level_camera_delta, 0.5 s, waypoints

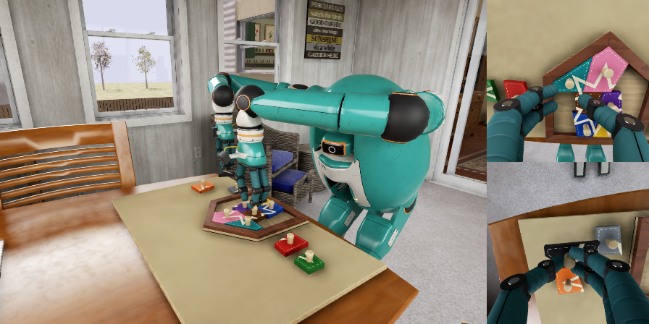R -66 313 996, 0 100 0, 54 0 -84, 6, tips 0 -13 145, 12 10 147, -12 11 147. L 16 299 669, 0 100 0, -54 0 84, 26, tips 0 22 146, 12 -21 147, -12 -21 147. Base. Camera 403, 0 29 96, 100 0 0

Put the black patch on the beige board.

R500513520501500500494t500504498i500496498m500497498 L495509504500498500501t500500500i500500500m500500500 B500500500
